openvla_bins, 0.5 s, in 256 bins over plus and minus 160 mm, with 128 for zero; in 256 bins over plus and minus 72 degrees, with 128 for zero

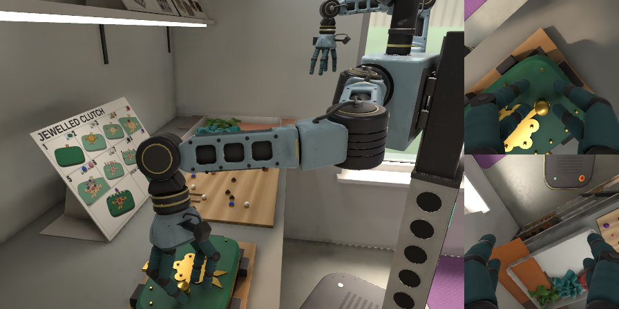R 362 -336 1272, 0 93 36, -62 28 -73, 112, tips 19 -66 131, 19 66 131, -19 66 131, -19 -66 131. L -73 215 531, 16 97 16, -77 22 -59, 29, tips 19 23 131, 19 -23 132, -19 -23 131, -19 23 131. Base. Camera 476, 0 -93 -36

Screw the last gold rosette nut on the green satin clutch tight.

128 128 128 128 128 128 255 128 128 128 128 128 128 128 128 128 128 128 128 132 126 137 129 49 100 66 128 128 128 128 128 128 128 128 128 128 128 128 128 128 128
